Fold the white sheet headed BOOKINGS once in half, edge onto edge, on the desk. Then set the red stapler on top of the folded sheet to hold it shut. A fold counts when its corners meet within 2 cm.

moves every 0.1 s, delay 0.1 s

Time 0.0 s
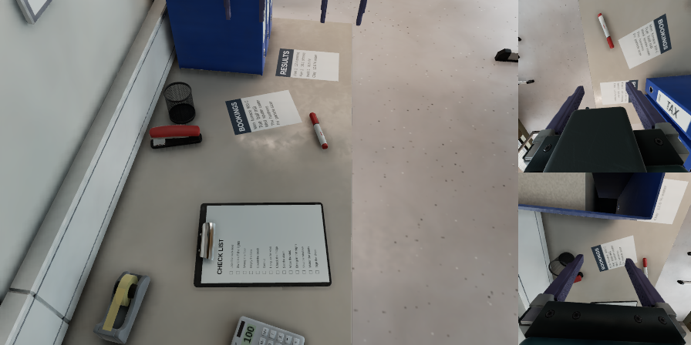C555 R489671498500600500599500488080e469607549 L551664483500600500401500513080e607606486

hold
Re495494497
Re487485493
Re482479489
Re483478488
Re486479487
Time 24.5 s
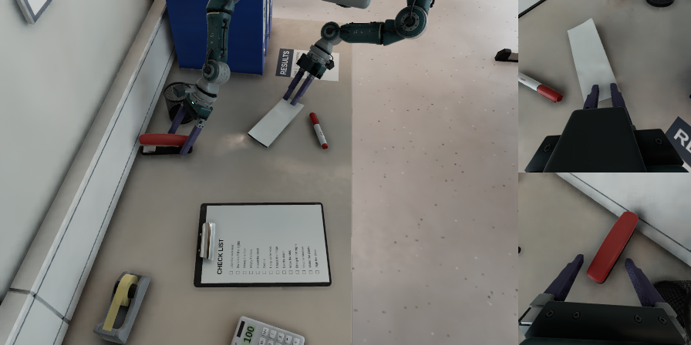C555 R440730434449576461449510586080e480649500 L521734482448570452432500573022e603673496

hold
R500500500500500500460
R500500500500500500460
R500500500500500500460
hold
R500500500500500500460
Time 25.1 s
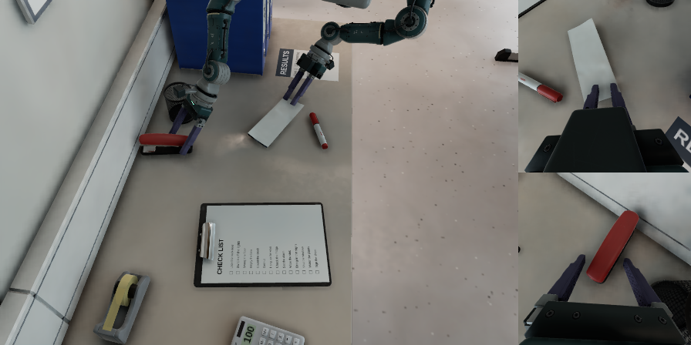C555 R440730435449576461449510586064e480649500 L521734482448570452432500573022e603673496

R500500500500500500460
R499500501500500500460
R499501501500500500460
R500501501500500500460
hold
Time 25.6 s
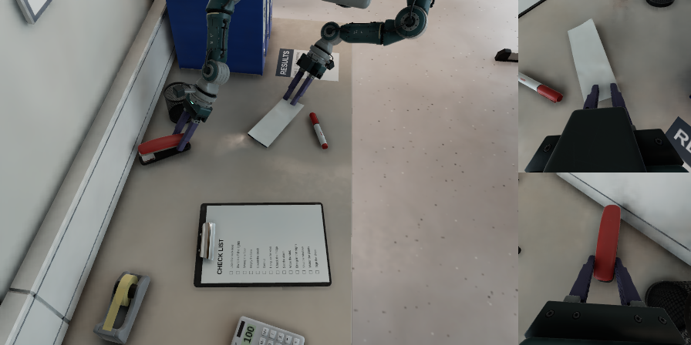C555 R439730434449576460449510586035e480649500 L521734482448570452432500574022e603673496

hold
hold
R503497501
R506493502
R513487503
R521484504
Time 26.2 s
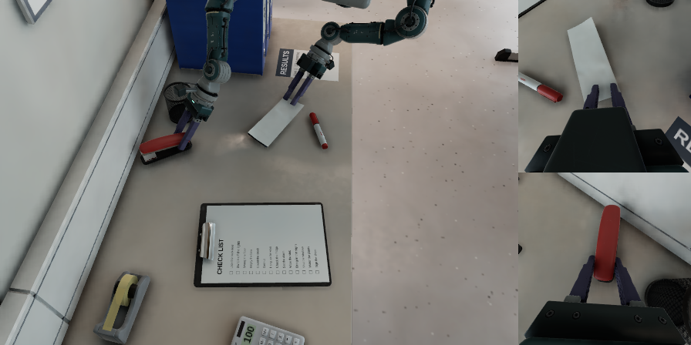C555 R441728435449576461449510585035e476645501 L521734482448570452432500574022e603673496

R532483506
R540485507
R544490507
R539495507
R525498504
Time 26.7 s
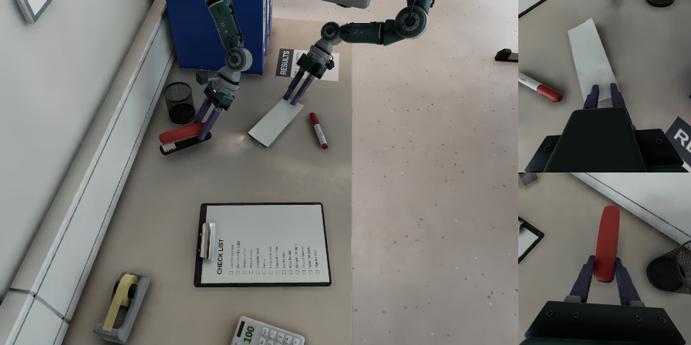C555 R459722439449576460449510585035e474640501 L521734482448570452432500574022e603673496

hold
hold
hold
R501500500500500501500
hold
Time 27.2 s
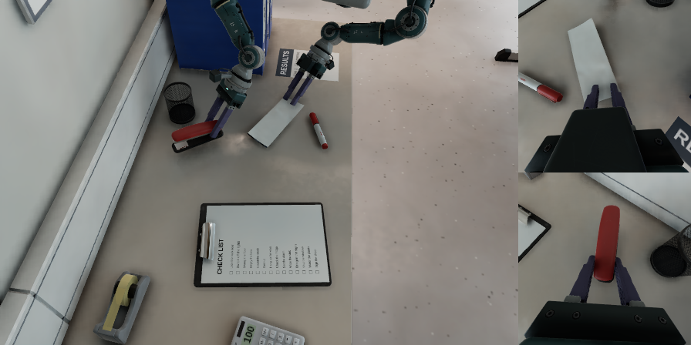C555 R463722439449576461449510586035e474640500 L521734482448570452432500574022e603673496

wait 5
L501503500
R500500500
Re502499500 Le499496503
R500500500e505497500 Le498491506
R500500500e507495499 L501504501e496488508
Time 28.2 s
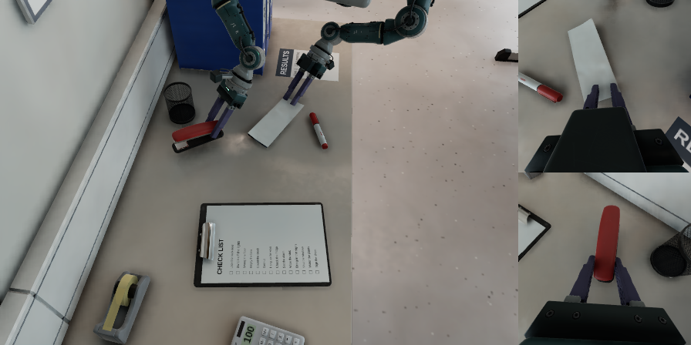C555 R463722439448576461449509586035e475639500 L521734482448570452432500574022e602671497

Re508495498 Le496487508
Re509494498 Le495486509
Re511494498 Le494484511
Re512494498 Le492483512
Re513494499 Le491483512
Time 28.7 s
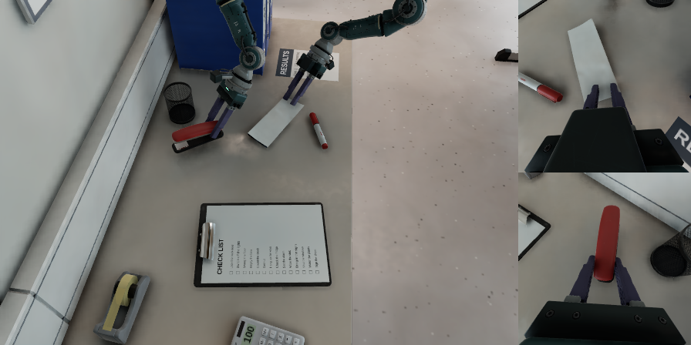C555 R463722439448576461449510586035e481636499 L521734482448570451432500573022e600664502

Re513495499 L501503500e491483512
Re513496500 Le491485512
R500499500e511496500 Le491487511
R500498500e509497500 Le493490508
Re505498501 L501502501
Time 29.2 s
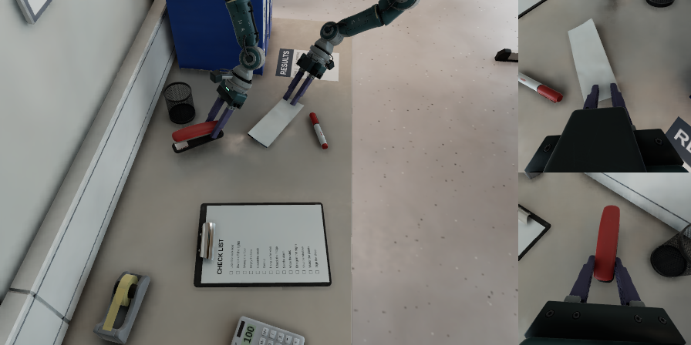C555 R463722439448576461449510585035e487634499 L521734482448570452432500574022e596657507

hold
hold
hold
hold
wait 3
R511499505500498501500 L503495502
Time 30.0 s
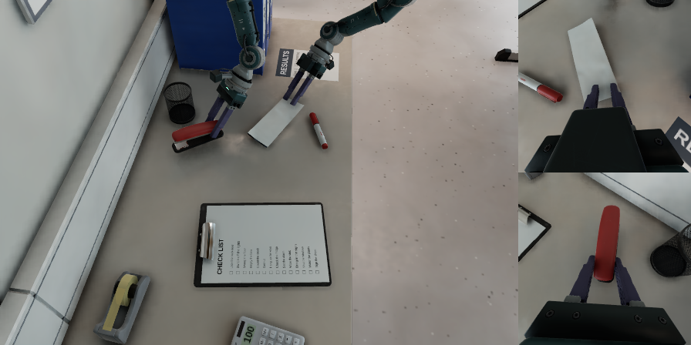C555 R463722439448576461449510586035e487634499 L521734482448570452432500573022e595656508

R524498511500496501500 L507487502
R537497517501495501500 L516479499
R543496520501495501500 L526477496
R547497522501495501500 L536479494
R547499522501495501500 L542483492e544490482
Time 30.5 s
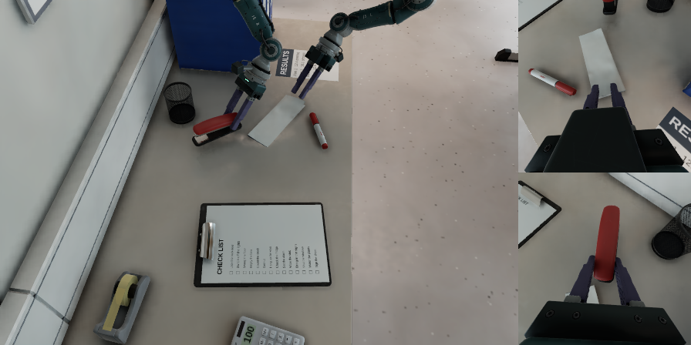C555 R483720449451576457441508581035e485633499 L533724481448571452432500574022e609655500

R548500523501495501500 L546486490e545487485
R548501522501495501500 L547490489e545486489
R548503523501495501500 L548493489e545485494
R547506522501494501500 L547495489e542484498
R543509520500494501500 L543496491e537484501
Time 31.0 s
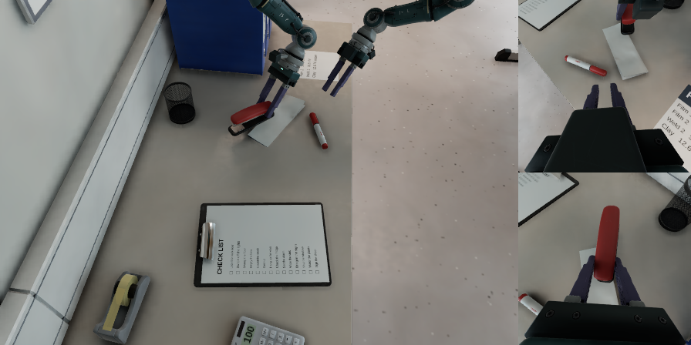C555 R505721459453575454435506575035e494638498 L555720477448571452432500574022e632647495

R536512517500495501500 L536498492
R524515511501496501500 L528499493
R514516506501496501500 L521499494
R505513502 L511499497
R502508501 L504500499
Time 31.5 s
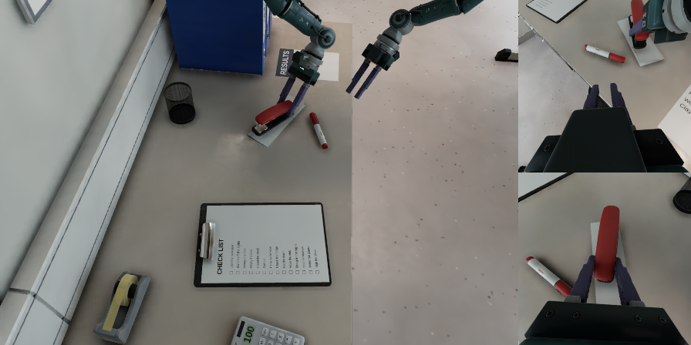C555 R517729465456575451429504570035e504644501 L568719474448571452432500574022e643642497

R500504500
R500502500
hold
hold
R500500500
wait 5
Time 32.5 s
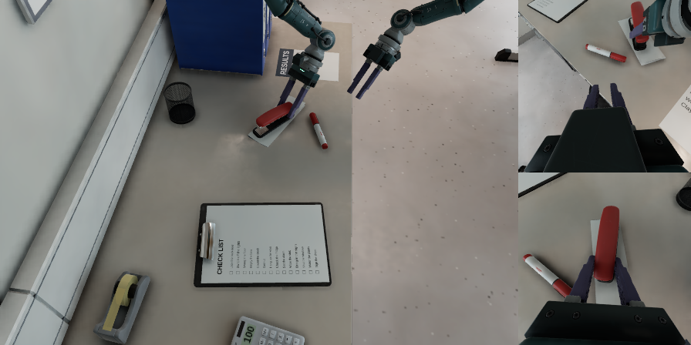C555 R517729465456575451429504571035e504645501 L568719474448571452432500573022e643642497

hold
hold
R500500500500500500523
hold
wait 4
R500498500
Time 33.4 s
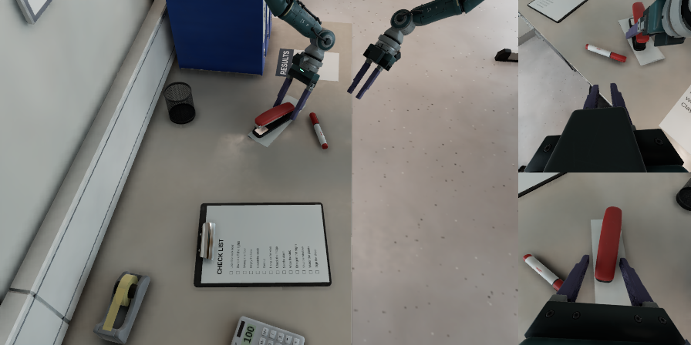C555 R517729465456575451429504571058e504645501 L568719474448571452432500573022e643642497

R500491500
R500483500501500499500
R501473501504500497500
R502466503507500494500
R504460504508500492500
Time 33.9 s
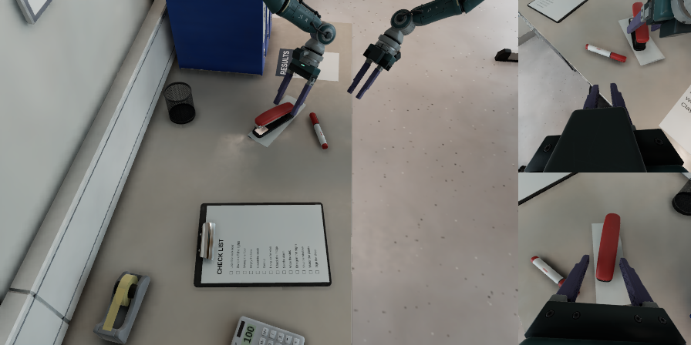C555 R517721465458578454429504570058e497638497 L568719474448571452432500574022e643642497

R505459505509500492500
R505464506509500493500
R505470506509500493500
R504477506508500493500
R504484504507500494500
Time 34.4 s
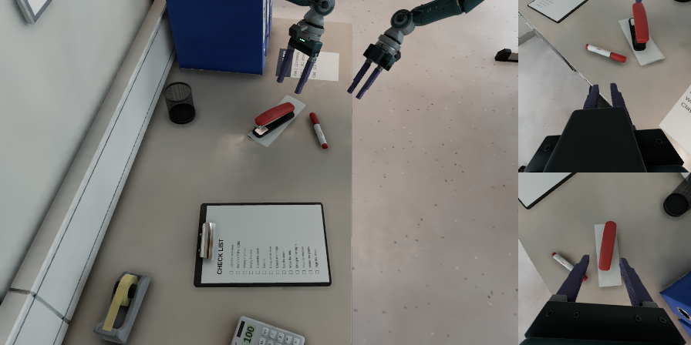C555 R520703468470589466429503571058e486627495 L568719474448571452432500574022e643642497

R502492503
hold
hold
hold
hold
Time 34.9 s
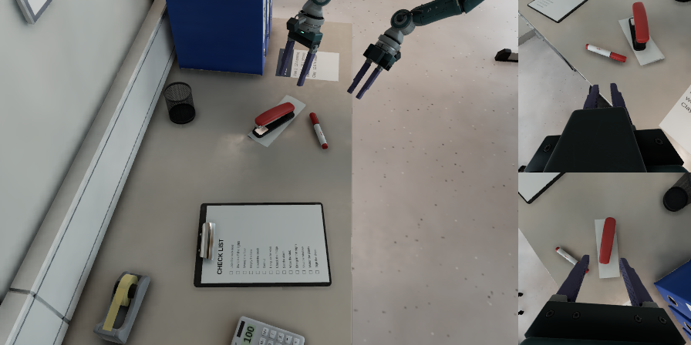C555 R520700469474592471430503571058e485625495 L568719474448571452432500573022e643642497

hold
hold
hold
hold
hold
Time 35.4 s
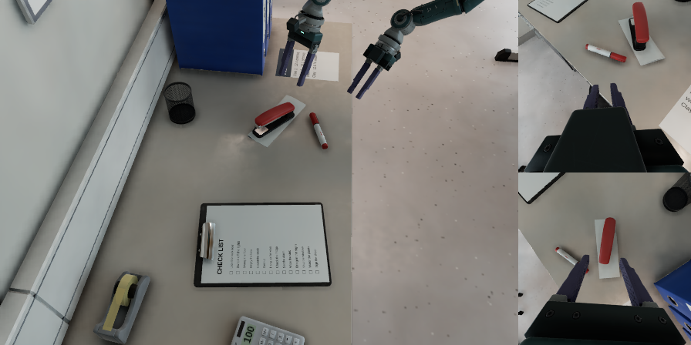C555 R520700469474592471430503571058e485625495 L568719474448571452432500573022e643642497

done
